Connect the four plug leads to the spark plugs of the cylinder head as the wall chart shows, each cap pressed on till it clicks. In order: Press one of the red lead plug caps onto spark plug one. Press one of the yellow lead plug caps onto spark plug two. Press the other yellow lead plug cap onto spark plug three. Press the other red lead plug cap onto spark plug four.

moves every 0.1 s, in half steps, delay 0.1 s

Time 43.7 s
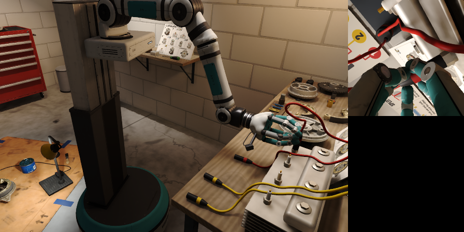C529 R602605413579502439561502579024t500496644i513495650m511527645r486523645l487497648e509516477

Rt500483502i513497496m513509502r489511501l490496499
Rt500480502i518496495m513509501r490511501l488495499
Rt500482501i515495498m511509501r492511501l487495499
Rt500485501i511496501m509509501r493510501l488495500
Rt500487500i510496502m508509500r493510500l488496499
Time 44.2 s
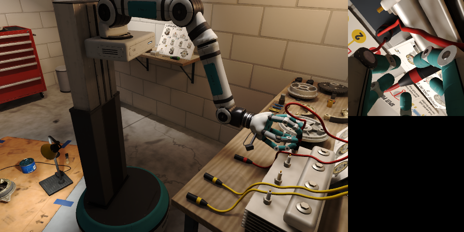C529 R603605413579502439561502579065t500471646i530490645m527538647r473537646l473491647e509515477

Rt500489500i512496502m506508500r494508500l489496500
Rt500493500i511497501m504505500l493498500
Ri510497501m501502500r499502500
Ri508498501m500499500r501499500
Ri507499501m499498500
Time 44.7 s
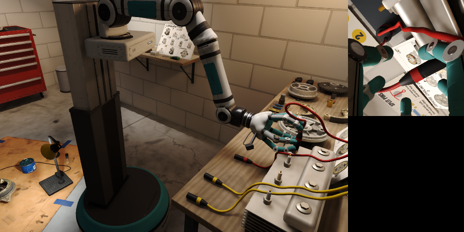C529 R603604413579502439561503579084t500460646i539486646m533545647r468544646l463488647e509515477

Rr502498500
Rm498497500r502498500
Rr502497500
Ri504500500m498497500r502497500
Ri504501500m498497500r502497500
Rm498497500r502497500
Rm498497500r502497500
Ri504501501m498497500r502497500
hold
Ri503501501m498497500r502497500
hold
